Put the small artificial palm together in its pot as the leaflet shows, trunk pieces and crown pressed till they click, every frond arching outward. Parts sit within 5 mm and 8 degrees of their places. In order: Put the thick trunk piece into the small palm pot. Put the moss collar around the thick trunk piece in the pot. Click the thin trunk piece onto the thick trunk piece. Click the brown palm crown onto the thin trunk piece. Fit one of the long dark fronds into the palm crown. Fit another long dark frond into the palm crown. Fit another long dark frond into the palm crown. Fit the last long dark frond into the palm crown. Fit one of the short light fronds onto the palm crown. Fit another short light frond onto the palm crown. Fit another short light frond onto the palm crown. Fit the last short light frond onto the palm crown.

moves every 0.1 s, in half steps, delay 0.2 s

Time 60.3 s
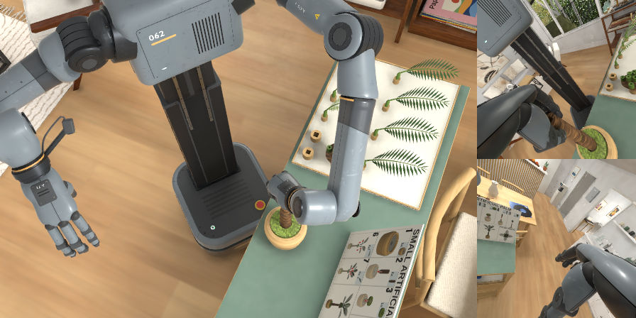C564 R405712324500600501543501410096t517487622i529606623m506607625r482607621e335713389 L509777356498600500555501416019t517471623i525437624m506436624r486457557e542683402

L500512500
L502512500
L502510500
L500510502
L498512502
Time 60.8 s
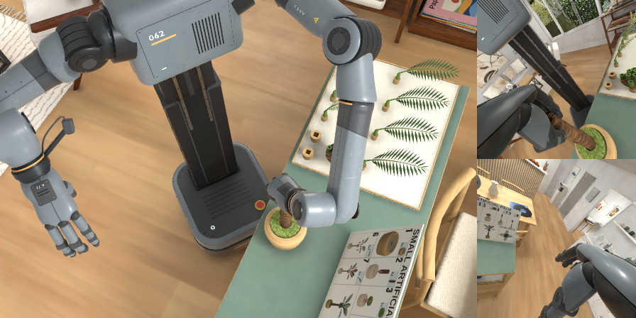C564 R405712324500600501543501410096t517487622i529606623m506607625r482607621e335713389 L509780356498600500555501416019t517471623i525437624m506436624r486457557e542685402

L500516502
L500520500
L502502496
L502500498
hold
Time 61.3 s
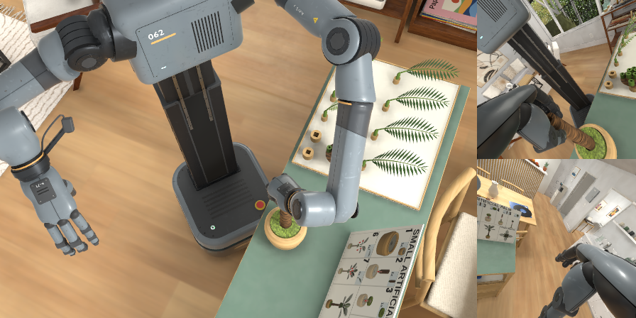C564 R405712324500600500543500410096t517487622i529606623m506607625r482607621e335713389 L509781357498600500555501416019t516471623i525437624m506436624r486457557e542686401

hold
hold
hold
L500500500
L500498500
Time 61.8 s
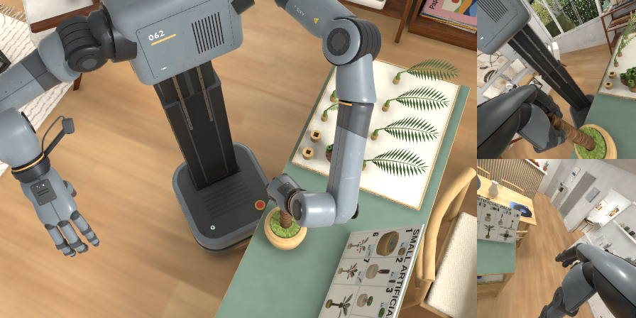C564 R405712324500600501543501410096t517487622i529606623m506607625r482607621e335713389 L509781357498600500555501416019t516472623i525437624m506436624r486457557e542685402

L500496500
hold
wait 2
L500498500
hold
hold
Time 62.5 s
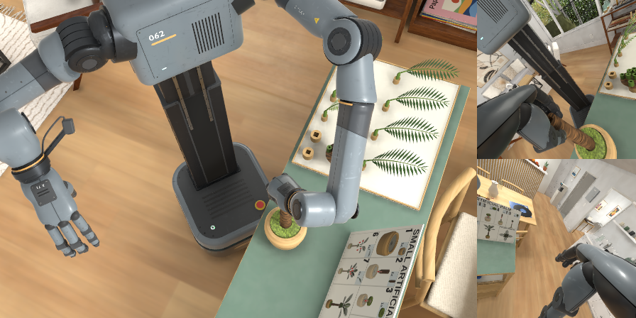C564 R405712324500600501543501410096t517487622i529606623m506607625r482607621e335713389 L509781357498600500555501416019t516472623i525437624m506436624r486457557e542685402

L500500500t501491498i500505499m500505499
Lt500501500i500501500m500501500
Li500499500m500499500
Lt500501500i500498500m500498500
Lt500501500i500498500m500498500
Lt500502500i500497500m500497500
Lt500509500i501491500m500491500r500501504
Lt500514500i501486500m500486500r500501505
Lt500511500i501488500r500501505
Lr500501505
Li500497500r500501505
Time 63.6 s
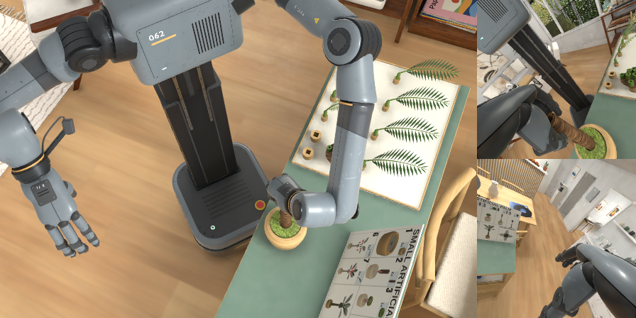C564 R405712324500600501543501410096t517487622i529606623m506607625r482607621e335713389 L509781356498600500555501416038t516481623i526426625m506426625r487458560e542685402

Lr500501504
hold
L500482500
L500460500t501500500
L502444500
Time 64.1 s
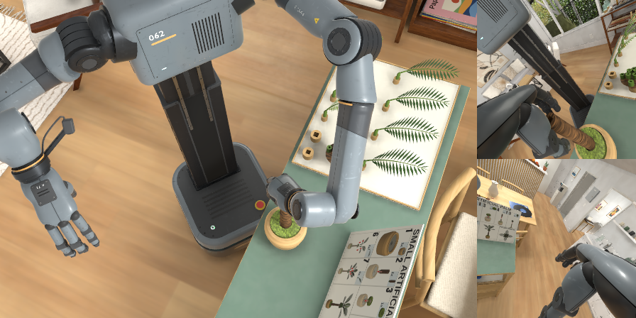C564 R405712324500600501543501410096t517487622i529606623m506607625r482607621e335713389 L509781357498600500555501416052t516487623i527419625m506419625r487459566e542685402

L502440500t501501500i500499500m500499500
L506452506498506502500t500507500i501493500m500493500
L513472517496516504500t500513500i501488500m500488500
L534502540498526504500t500517500i501485500m500484500
L553528563500536502500t500518499i501487500m500482500
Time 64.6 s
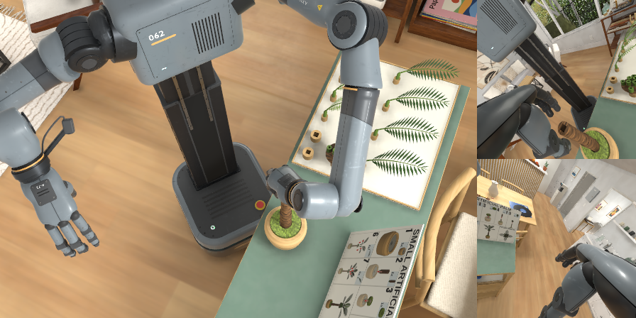C564 R405712324500600501543501410096t517487622i529606623m506607625r482607621e335713389 L510767357497600499552500414059t517491623i527415625m506415625r487460566e545676406

L562548576502538500500i501491500
L564556580502538500500e534514530
L564558580502538498500i500496499e536520532
L564558578502536498500e538524536
L562556580502536498500e532520534
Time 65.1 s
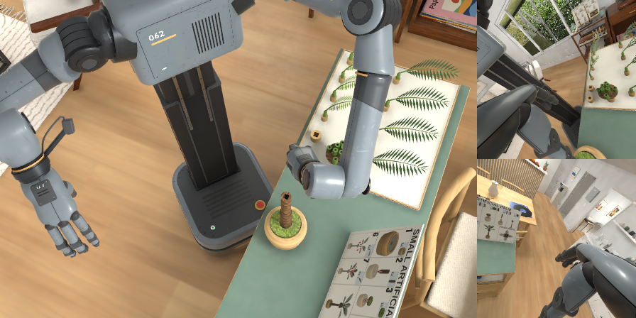C564 R405712324500600501543501410096t517487622i529606623m506607625r482607621e335713389 L523775373495600499524500403096t517511623i529399625m506396625r487460566e552676412

L560556581502536496500e532524538
L560558581502536496500e530524538
L560560581502536496500e528528538
L556558577500538496500e524528535
L548556571498538498500e524528539
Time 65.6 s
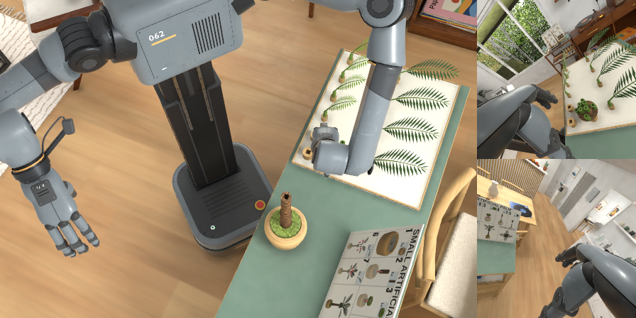C564 R405712324500600501543501410096t517487622i529606623m506607625r482607621e335713389 L539791395497600502490502401096t517511622i529396624m506395625r487460566e562682423

L533548552498532500500e516526529
L518538531496524500500e509516517
L507534512496516500500
L500532504
L500520500
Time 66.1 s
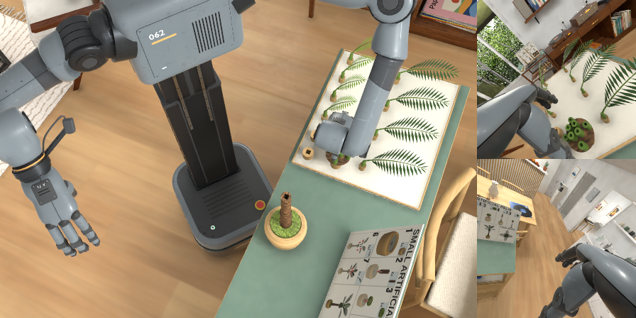C564 R406712324500600501543501410096t517487622i529606623m506607625r482607621e335713389 L551806412499600500458499409096t517511622i529396624m506395625r487460566e567690431

L500508500
hold
hold
L502516500t500497501i500502501m500503500
L502534500500500498500
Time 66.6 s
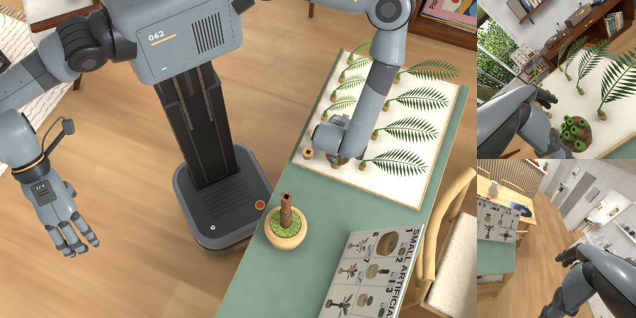C564 R405712324500600501543501410096t517487622i529606623m506607625r482607621e335713389 L550810412499600500457499410096t517511622i529396624m506395625r487460566e566692430

L502546500
L502548500
L502544500i500501500
L502534500
L500526500
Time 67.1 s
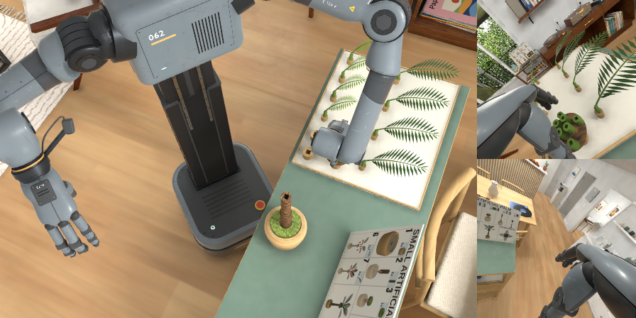C564 R405712324500600501543501410096t517487622i529606623m506607625r482607621e335713389 L551819412500600500457500410094t517508623i529398625m506398625r487460566e565699427

L500522500
L500512500
hold
hold
Lt500498500i500503500m500502500
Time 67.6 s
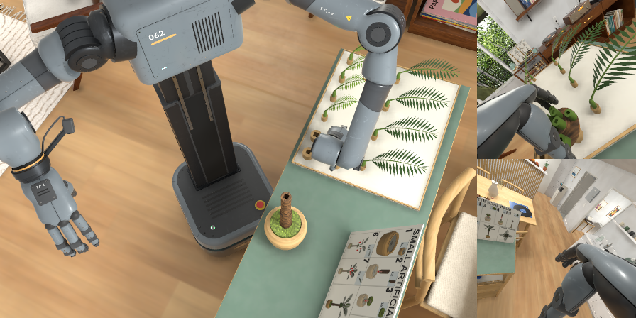C564 R405712324500600501543501410096t517487622i529606623m506607625r482607621e335713389 L551826412500600500457500410093t517508623i529399625m506398625r487460566e563704426

Lt500492500i499508500m500508500
Lt500488500i499512500m500511500
Lt500489500i499511500m500511500
Lt500496500i500501500m500501500
Lt500495500i500502500m500503500
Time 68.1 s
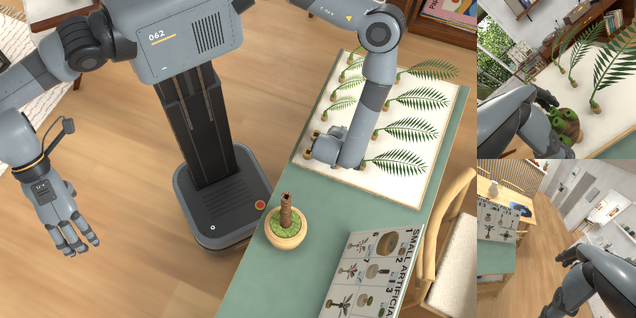C564 R405712324500600501543501410096t517487622i529606623m506607625r482607621e335713389 L551826412500600500457500410074t517498624i528409625m506407625r487460566e563704426

Lt500491500i500504500m500505499r500500497
Lt500488500i499507500m500507499
Lr500500497
Lt500488500i500506500m500507500r500500497
Lt501488500r500500497
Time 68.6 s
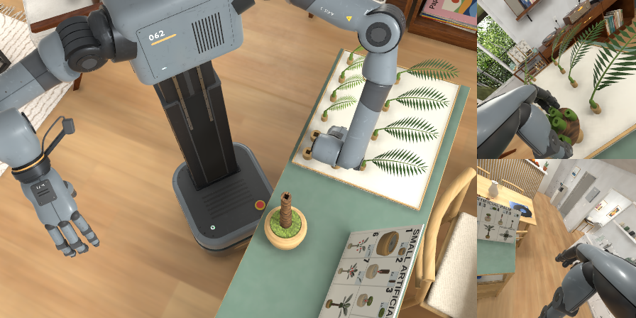C564 R405712324500600501543501410096t517487622i529606623m506607625r482607621e335713389 L551826412500600500457500410066t517493624i527413625m506410624r487459564e563704426

Lm500508500
Lr500500497
hold
L500496500
L500492500m500508499r500499498
L500488500
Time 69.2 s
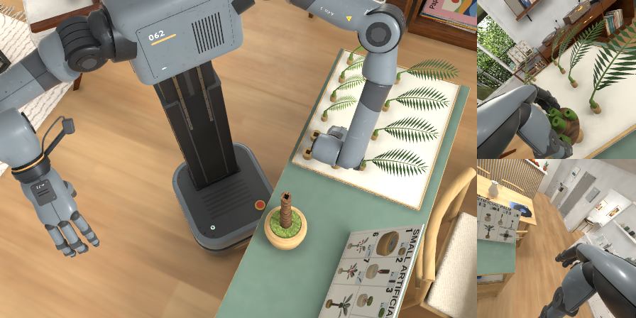C564 R405712324500600501543501410096t517487622i529606623m506607625r482607621e335713389 L551826412500600500457500410064t517493624i527414625m506410625r487459559e563704426

L500488500
L500488500r500499499
L500488500
L502488500
L502488500
